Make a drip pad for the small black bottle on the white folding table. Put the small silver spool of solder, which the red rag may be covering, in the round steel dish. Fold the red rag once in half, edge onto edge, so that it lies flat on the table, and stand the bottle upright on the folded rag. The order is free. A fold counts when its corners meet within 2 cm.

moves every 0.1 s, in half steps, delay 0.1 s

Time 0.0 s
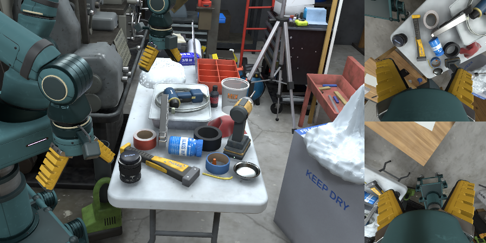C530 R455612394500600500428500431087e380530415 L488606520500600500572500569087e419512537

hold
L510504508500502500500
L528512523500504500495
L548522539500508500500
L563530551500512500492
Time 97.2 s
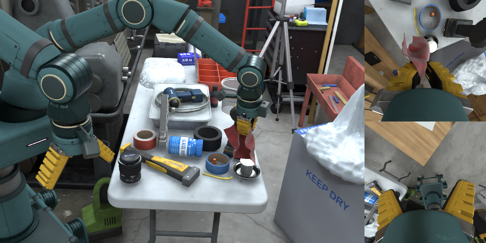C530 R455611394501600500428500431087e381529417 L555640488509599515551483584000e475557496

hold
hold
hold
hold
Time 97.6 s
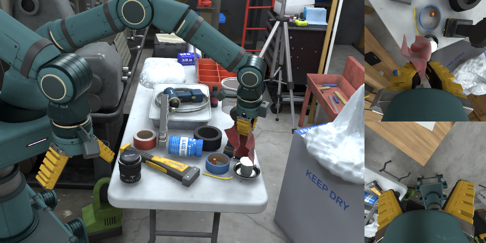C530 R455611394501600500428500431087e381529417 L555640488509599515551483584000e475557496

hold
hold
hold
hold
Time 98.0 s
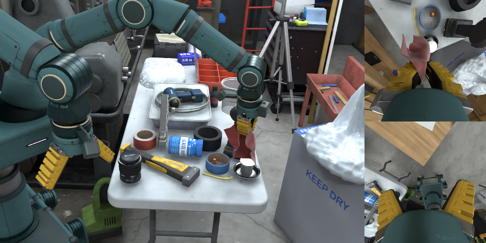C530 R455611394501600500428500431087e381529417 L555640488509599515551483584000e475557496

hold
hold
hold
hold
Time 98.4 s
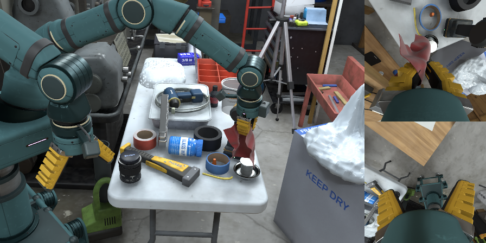C530 R455611394501600500428500431087e381529417 L555640488509599515551483584000e475557496

hold
hold
hold
hold
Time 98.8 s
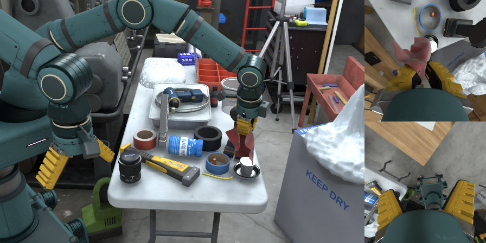C530 R455611394501600500428500431087e381529417 L555640488509599515551483584000e475557496

hold
hold
hold
hold
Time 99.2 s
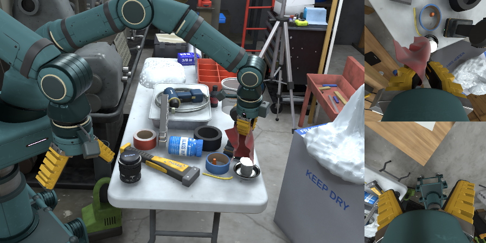C530 R455611394501600500428500431087e381529417 L555640488509599515551483584000e475557496

hold
hold
hold
hold
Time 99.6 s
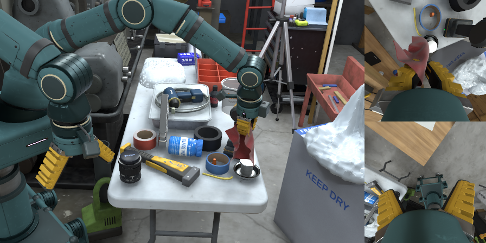C530 R455611394501600500428500431087e381529417 L555640488509599515551483584000e475557496

hold
hold
hold
hold
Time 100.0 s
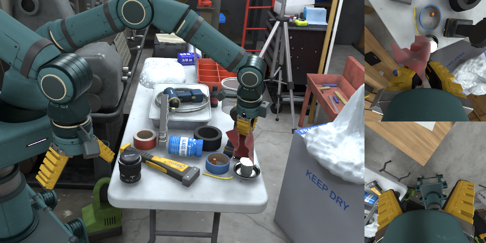C530 R455611394501600500428500431087e381529417 L555640488509599515551483584000e475557496

hold
hold
hold
hold
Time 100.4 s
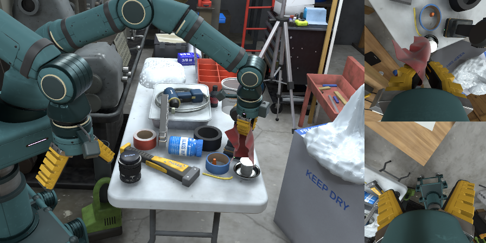C530 R455611394501600500428500431087e381529417 L555640488509599515551483584000e475557496

hold
hold
hold
hold
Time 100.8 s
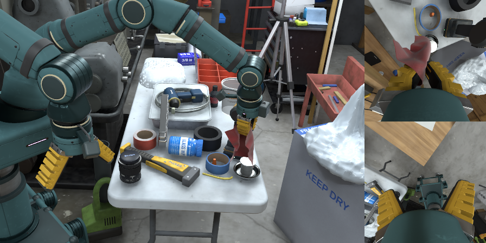C530 R455611394501600500428500431087e381529417 L555640488509599515551483584000e475557496

hold
hold
hold
hold
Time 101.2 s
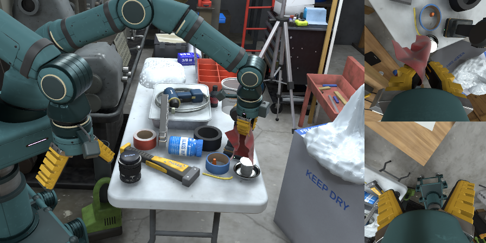C530 R455611394501600500428500431087e381529417 L555640488509599515551483584000e475557496

hold
hold
hold
hold
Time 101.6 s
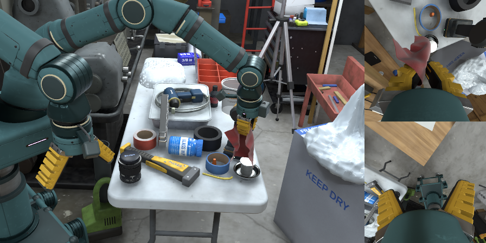C530 R455611394501600500428500431087e381529417 L555640488509599515551483584000e475557496

hold
hold
hold
hold
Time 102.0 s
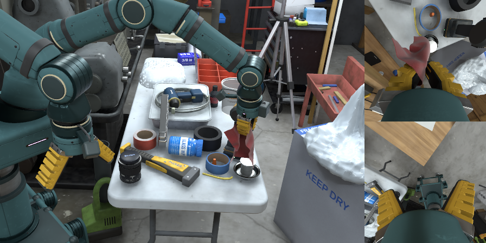C530 R455611394501600500428500431087e381529417 L555640488509599515551483584000e475557496

hold
hold
hold
hold
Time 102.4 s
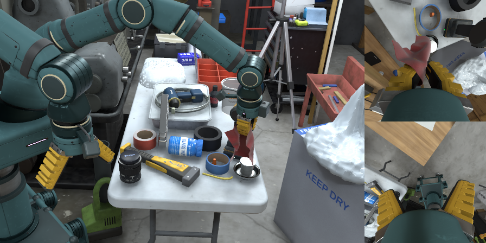C530 R455611394501600500428500431087e381529417 L555640488509599515551483584000e475557496

hold
hold
hold
hold
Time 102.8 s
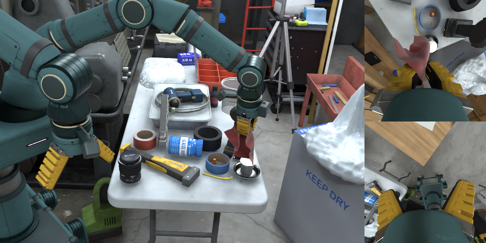C530 R455611394501600500428500431087e381529417 L555640488509599515551483584000e475557496

hold
hold
hold
hold
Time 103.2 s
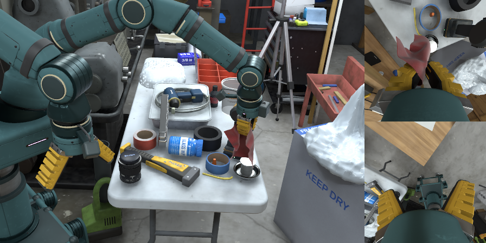C530 R455611394501600500428500431087e381529417 L555640488509599515551483584000e475557496

hold
hold
hold
hold
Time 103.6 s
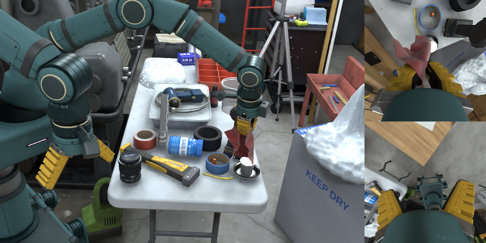C530 R455611394501600500428500431087e381529417 L555640488509599515551483584000e475557496

hold
hold
hold
hold
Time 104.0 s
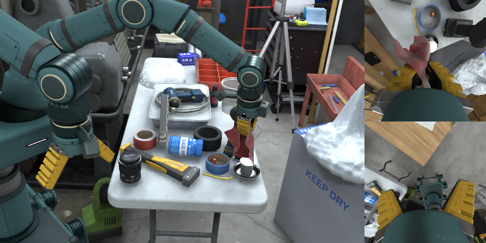C530 R455611394501600500428500431087e381529417 L555640488509599515551483584000e475557496

hold
hold
hold
hold
